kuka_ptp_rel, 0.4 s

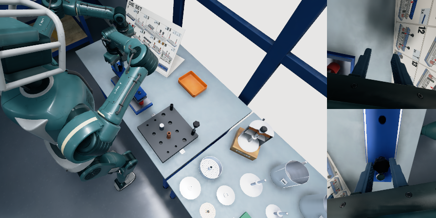R joints 110 -11 -111 83 -66 70 167, 376 130 1010, 0 0 -100, -99 -15 0, 31. L joints 98 45 -109 86 97 -77 -57, 520 264 968, 0 0 -100, 99 -11 0, 40. Torso joints 442. Base. Camera 74 -529 1808, 33 34 -88, 73 -68 1

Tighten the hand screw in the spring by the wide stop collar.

R: PTP_REL {A1 -0.03, A2 0.02, A3 0.02, A4 0.01, A5 -0.03, A6 -0.02, A7 0.32}
R: GRIP(42.6)
